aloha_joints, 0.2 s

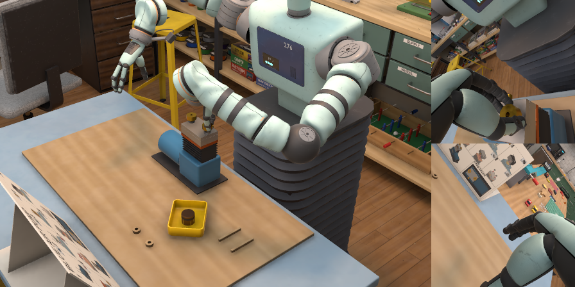R joints 107 85 -88 128 93 -72 85, 473 -207 1049, 0 0 -100, 99 17 0, 81, tips 12 -10 103, 18 89 104, 3 89 105. L joints 73 34 -42 96 154 -127 -20, 399 41 1006, 1 0 -100, 80 60 0, 19, tips 20 -23 105, 19 -54 105, 3 -55 105. Torso joints 230. Base. Camera 1162 1009 1767, -53 -64 -55, -78 63 1
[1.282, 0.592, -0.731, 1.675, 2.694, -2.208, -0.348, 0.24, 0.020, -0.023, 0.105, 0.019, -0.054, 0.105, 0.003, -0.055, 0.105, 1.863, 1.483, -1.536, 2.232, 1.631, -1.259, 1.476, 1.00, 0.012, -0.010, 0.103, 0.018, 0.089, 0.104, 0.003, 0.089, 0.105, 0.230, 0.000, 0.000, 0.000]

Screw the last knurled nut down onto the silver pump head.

[1.287, 0.582, -0.733, 1.664, 2.690, -2.207, -0.350, 0.04, 0.015, -0.032, 0.102, 0.018, -0.048, 0.103, 0.004, -0.051, 0.103, 1.861, 1.486, -1.536, 2.230, 1.631, -1.254, 1.470, 1.00, 0.012, -0.011, 0.104, 0.018, 0.089, 0.104, 0.003, 0.090, 0.105, 0.230, 0.000, 0.000, 0.000]
